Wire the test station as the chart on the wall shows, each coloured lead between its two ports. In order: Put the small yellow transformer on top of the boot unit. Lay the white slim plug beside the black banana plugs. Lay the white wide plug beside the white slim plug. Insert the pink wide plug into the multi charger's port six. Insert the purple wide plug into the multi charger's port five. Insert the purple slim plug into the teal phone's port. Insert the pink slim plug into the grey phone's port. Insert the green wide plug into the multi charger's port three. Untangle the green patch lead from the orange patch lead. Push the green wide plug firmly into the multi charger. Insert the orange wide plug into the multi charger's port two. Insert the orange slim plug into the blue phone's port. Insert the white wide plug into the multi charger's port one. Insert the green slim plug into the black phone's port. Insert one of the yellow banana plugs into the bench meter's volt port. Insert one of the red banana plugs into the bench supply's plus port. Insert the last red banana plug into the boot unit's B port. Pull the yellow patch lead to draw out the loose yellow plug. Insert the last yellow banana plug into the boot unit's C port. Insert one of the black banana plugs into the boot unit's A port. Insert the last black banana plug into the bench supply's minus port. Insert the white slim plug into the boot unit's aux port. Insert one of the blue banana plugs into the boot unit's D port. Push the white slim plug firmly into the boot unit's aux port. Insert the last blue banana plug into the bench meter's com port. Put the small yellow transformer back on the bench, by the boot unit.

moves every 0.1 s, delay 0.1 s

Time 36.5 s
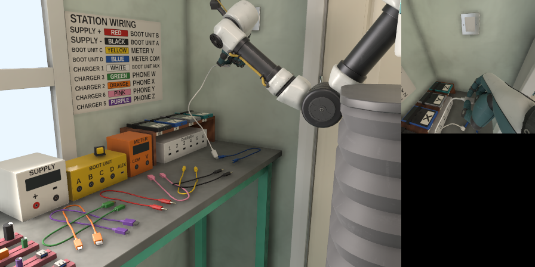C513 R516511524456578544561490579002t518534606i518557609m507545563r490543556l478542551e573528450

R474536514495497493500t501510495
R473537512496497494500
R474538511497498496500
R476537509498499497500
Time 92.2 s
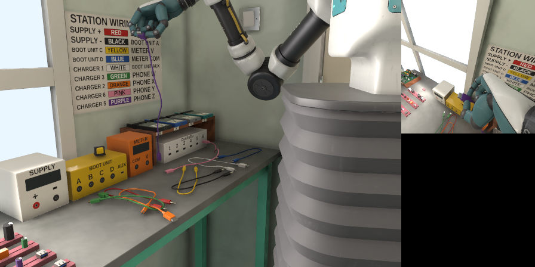C513 R463490470473586457408490538005t518533606i518560609m506545564r490542556l478542551e547516489

hold
hold
hold
hold
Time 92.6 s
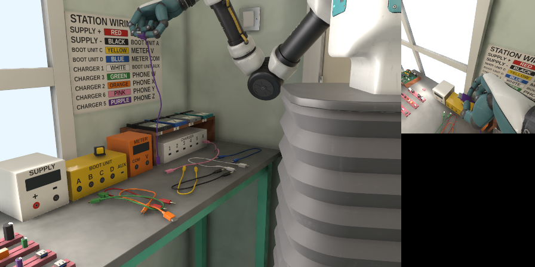C513 R463490470473586457408490538005t518533606i518560609m506545564r490542556l478542551e547516489

hold
hold
hold
hold
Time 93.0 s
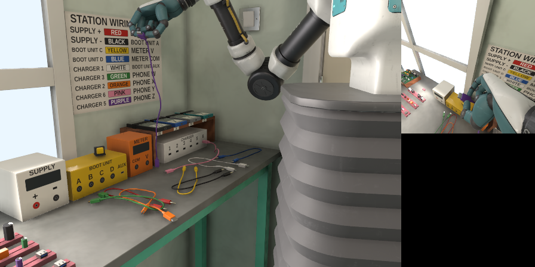C513 R463490470473586457408490538005t518533606i518560609m506545564r490542556l478542551e547516489

hold
hold
hold
hold
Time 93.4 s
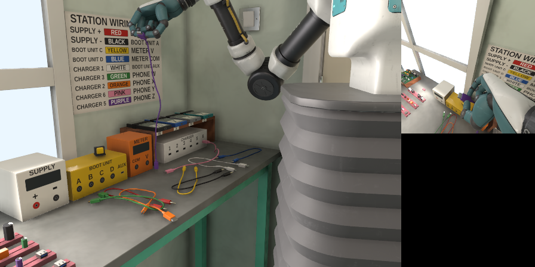C513 R463490470473586457408490538005t518533606i518560609m506545564r490542556l478542551e547516489

hold
hold
hold
hold
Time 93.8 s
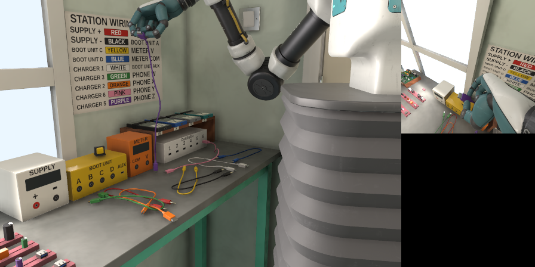C513 R463490470473586457408490538005t518533606i518560609m506545564r490542556l478542551e547516489

hold
hold
Rt501502498r500500501l501499501
hold
